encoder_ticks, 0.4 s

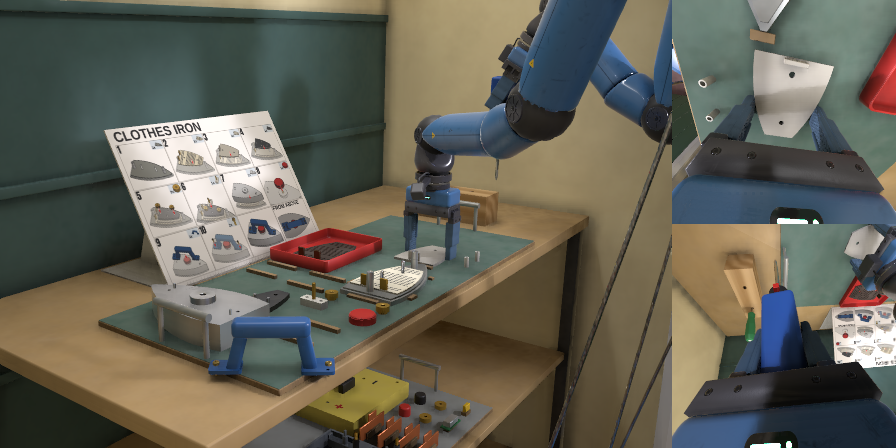R joints 17 -1 135 14 -106 -20, 463 -280 289, 50 8 -86, -17 99 0, 46. L joints -33 20 62 0 -82 -57, 476 -38 23, 0 0 -100, 100 0 0, 78. Torso joints 769. Base. Camera -165 1154 427, 57 -78 -26, -81 -59 1
2241,2033,3584,2202,845,1822,46,1675,2279,2753,2046,1113,1395,78,769,0,0,2048

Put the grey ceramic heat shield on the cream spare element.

2241,2033,3586,2202,842,1823,36,1676,2272,2789,2046,1083,1394,68,769,0,0,2048
